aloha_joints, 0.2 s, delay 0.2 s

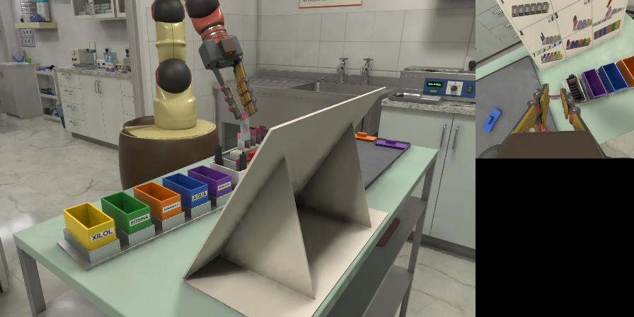R joints 51 -9 20 116 28 28 -30, 410 -374 1061, 45 -21 -87, -64 -75 -15, 25. Torso joints 159. Base. Camera 654 -1190 1226, -28 90 -32, 95 30 0
[0.893, -0.151, 0.346, 2.032, 0.486, 0.485, -0.532, 0.19, 0.159, 0.000, 0.000, 0.000]

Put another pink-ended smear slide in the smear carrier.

[1.055, -0.073, 0.463, 1.858, 0.828, 0.589, -1.174, 0.13, 0.159, 0.000, 0.000, 0.000]
